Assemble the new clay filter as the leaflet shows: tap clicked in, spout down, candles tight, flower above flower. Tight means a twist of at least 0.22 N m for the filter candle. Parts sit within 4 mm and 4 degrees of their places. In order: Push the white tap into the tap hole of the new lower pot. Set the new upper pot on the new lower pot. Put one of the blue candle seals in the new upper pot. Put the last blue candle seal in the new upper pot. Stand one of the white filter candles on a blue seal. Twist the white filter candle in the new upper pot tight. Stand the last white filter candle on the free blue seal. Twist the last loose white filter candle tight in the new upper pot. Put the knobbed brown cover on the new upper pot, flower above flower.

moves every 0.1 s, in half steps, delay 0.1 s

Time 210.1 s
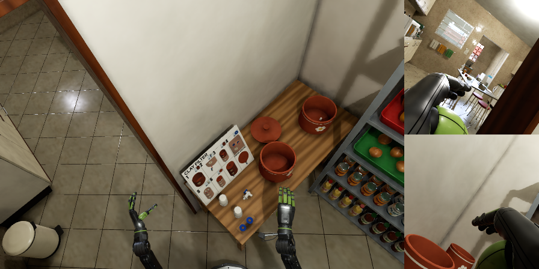C560 R560843336511557581508418557096t515488623i521606624m504606625r487607622l472604602e579887232 L393832337541516590583534456096t515512623i521394624m504394625r487393622l472396602e413893237

B481468503
B485475502
B489482501
B494489501
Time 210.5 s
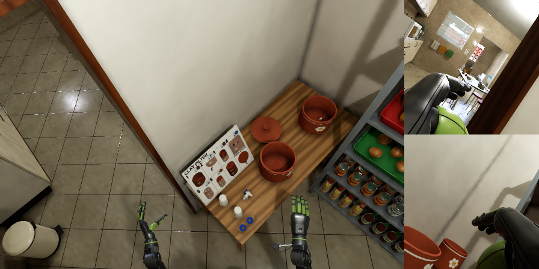C560 R572843327510557581508418557096t515488623i521606624m504606625r487607622l472604602e589887224 L405832327540516590584534457096t515512623i521394624m504394625r487393622l472396602e423893228

B499495501
R497500504 B504495502
B509489505
R504502503500502500500 B513481509
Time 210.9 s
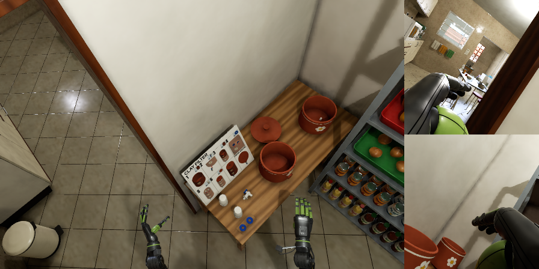C560 R573842327510557581507418557096t515488623i521606624m504606625r487607622l472604602e591887224 L406832326540516590584534457096t515512623i521394624m504394625r487393622l472396602e425893228

B518474512
B523467515
B527462517
B530458519
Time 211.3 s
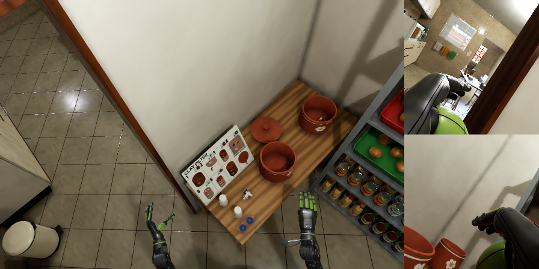C560 R582843337508557582505418557096t515488623i521606624m504606625r487607622l472604602e606887237 L415832329536516592585534461096t515512623i521394624m504394625r487393622l472396602e440893233

B534453521
B537449524
B539447525
B540446525
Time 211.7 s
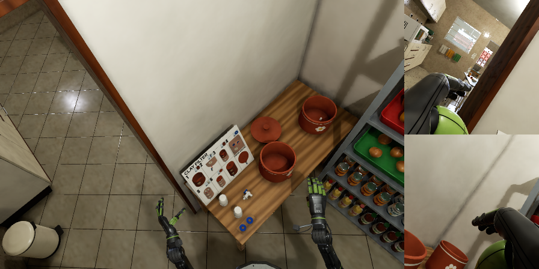C560 R593843353503557582502418557096t515488623i521606624m504606625r487607622l472604602e621887252 L427832335531516594588534466096t515512623i521394624m504394625r487393622l472396602e456893239

B540444525
B540444526
B540445526
B539447524
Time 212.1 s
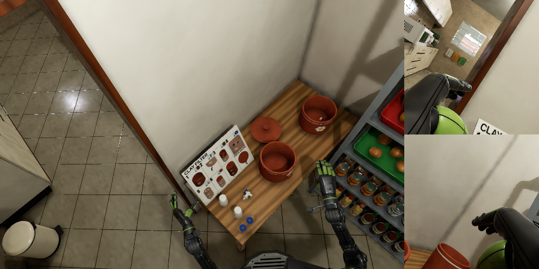C560 R609843377495557582497418557096t515488623i521606624m504606625r487607622l472604602e648887282 L445832345522516596590534474096t515512623i521394624m504394625r487393622l472396602e485893253

B537449523
B534452522
B531457520
B528462518
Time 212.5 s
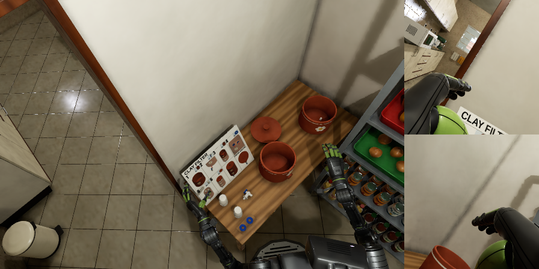C560 R619843396490557581493418557096t515488623i521606624m504606625r487607622l472604602e661887300 L458832353516516597592534479096t515512623i521394624m504394625r487393622l472396602e500893262

R497496496 B524467515
B519473512
B514480509
B509487506
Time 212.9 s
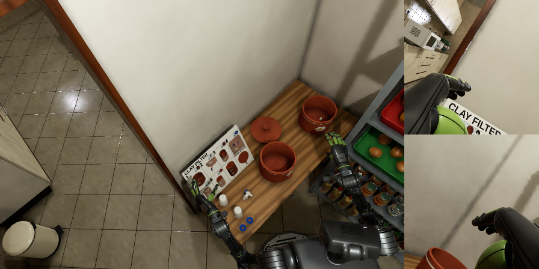C560 R627843411486557581491418557096t515488623i521606624m504606625r487607622l472604602e674887318 L468832361511516598593534484096t515512623i521394624m504394625r487393622l472396602e515893272

B504494503
hold
hold
hold
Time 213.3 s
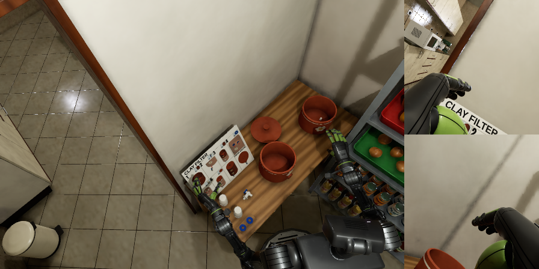C560 R627843413485557581490418556096t515488623i521606624m504606625r487607622l472604602e675887320 L469832361510516598593534485096t515512623i521394624m504394625r487393622l472396602e516893273

hold
hold
hold
hold
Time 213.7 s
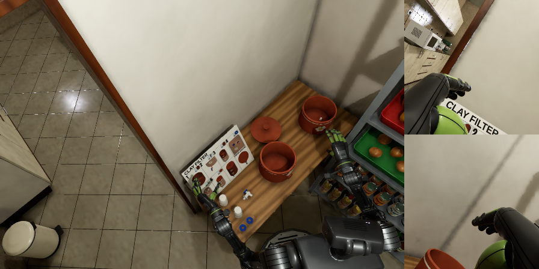C560 R627843413486557581490418556096t515488623i521606624m504606625r487607622l472604602e675887320 L468832361510516598593534485096t515512623i521394624m504394625r487393622l472396602e516893273

hold
R500494500 L500494500
R502482500e500484500 L502482500e500484500
R502466500e500466498 L502466500e502466498
R502454498e500456500 L502452500e500456500
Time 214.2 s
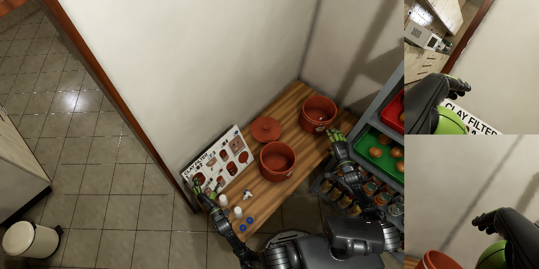C560 R627839413486557581490418556096t515488623i521606624m504606625r487607622l472604602e675884320 L468828361510516598593534485096t515512623i521394624m504394625r487393622l472396602e516889273

R500448498e499454508 L500446500e493454507
R500450500e501456506 L500450498e495456505
R502456500e500458502 L502456498e500458500
R502460500e500460498 L502458498e502460500
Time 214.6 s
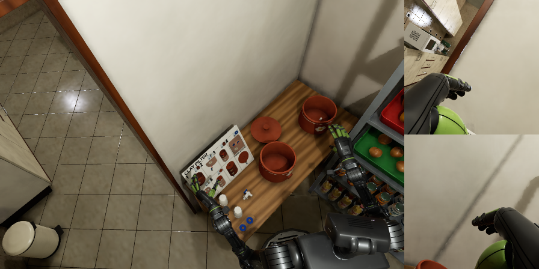C560 R627829413486557581490418556096t515488623i521606624m504606625r487607622l472604602e675876321 L468819361510516598593534485096t515512623i521394624m504394625r487393622l472396602e515882274

R502458498e500460500 L502456500e500460500
R502460498e500460498 L502458500e500460500
R500458498e500460500 L502460498e502460500
R500460500e500460500 L500460498e502460498
